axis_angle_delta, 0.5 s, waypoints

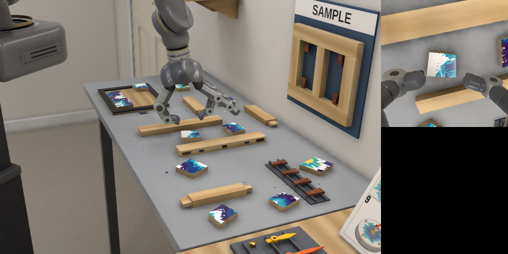R 426 -239 875, 9 -12 -99, 60 -79 15, 48, tips 0 -37 158, 30 125 157, 0 35 161, -30 125 157. Base. Camera -577 -792 1355, 80 44 -40, 48 -88 0

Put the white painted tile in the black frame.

position: 0.4 -0.2 -4.4; rotation: -0.49 -0.87 0.08 0.1; gripper: 4.8; thumb: 0.0 0.0 0.0; index: 0.0 0.0 0.1; middle: 0.0 0.0 0.0; ring: 0.0 0.1 0.0
base: 0.0 0.0 0.0
